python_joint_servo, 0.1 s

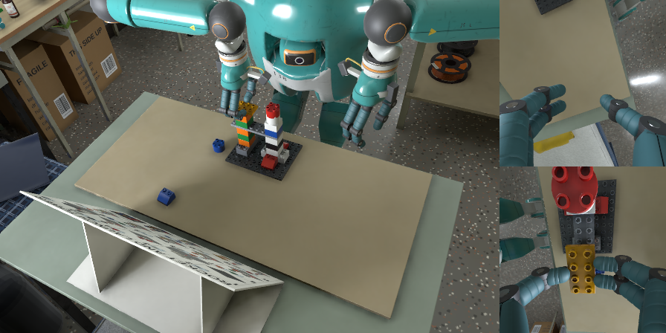R joints 126 54 -75 116 111 -89 95, 389 -47 147, -7 1 -100, 99 -9 -8, 26, tips 0 -23 129, 12 20 130, -12 20 130. L joints 128 87 -78 116 113 -96 29, 435 248 202, 0 0 -100, -87 50 0, 43, tips 0 31 145, 12 -29 147, -12 -29 147. Torso joints 379. Base. Camera 1056 305 784, -59 -31 -75, -38 92 -8
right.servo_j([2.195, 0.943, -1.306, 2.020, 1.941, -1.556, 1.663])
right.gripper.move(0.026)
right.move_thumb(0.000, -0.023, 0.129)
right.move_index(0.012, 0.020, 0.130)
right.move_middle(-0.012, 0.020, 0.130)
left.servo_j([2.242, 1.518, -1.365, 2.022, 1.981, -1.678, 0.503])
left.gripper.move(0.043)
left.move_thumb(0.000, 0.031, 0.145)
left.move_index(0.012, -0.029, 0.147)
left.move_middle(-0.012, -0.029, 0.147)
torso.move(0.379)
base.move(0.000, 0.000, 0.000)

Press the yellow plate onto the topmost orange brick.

right.servo_j([2.191, 0.945, -1.309, 2.020, 1.936, -1.553, 1.668])
right.gripper.move(0.012)
right.move_thumb(0.000, -0.020, 0.128)
right.move_index(0.012, 0.019, 0.129)
right.move_middle(-0.012, 0.018, 0.129)
left.move_index(0.012, -0.029, 0.146)
